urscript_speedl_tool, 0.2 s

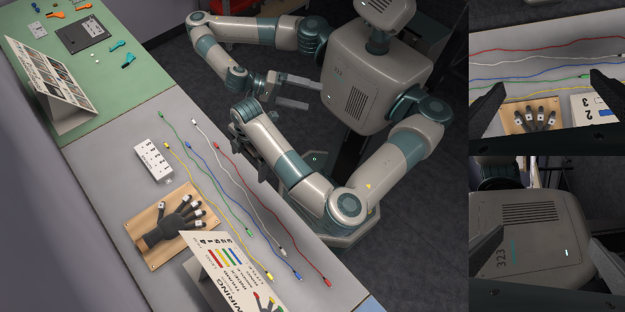R 216 906 796, 96 22 -15, -18 96 23, 128. L -1 979 584, 0 100 0, 59 0 -80, 128. Camera 2032, -4 85 53, 100 5 0

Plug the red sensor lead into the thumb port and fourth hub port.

speedl(in_tool([0.016, 0.043, -0.061, -0.25, -0.16, -0.07]), a=5) # right
rq_move(22) # right
speedl(in_tool([0.002, 0.071, 0.020, -0.09, -0.09, -0.26]), a=5) # left
rq_move(22) # left
